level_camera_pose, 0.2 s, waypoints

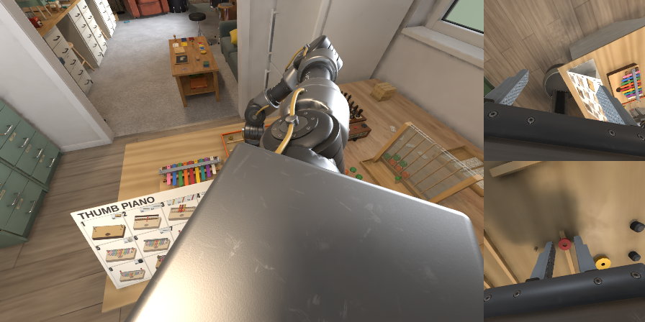R 47 690 523, 0 100 0, 25 0 -97, 31. L -569 217 59, 0 100 0, 41 0 91, 110. Head -66 52. Camera 1496, 0 79 62, 100 0 0
R512673381500600500525500403031 L358554265500600500541500591110 E500500

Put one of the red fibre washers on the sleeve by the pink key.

R512673381500600500525500403000 E501500
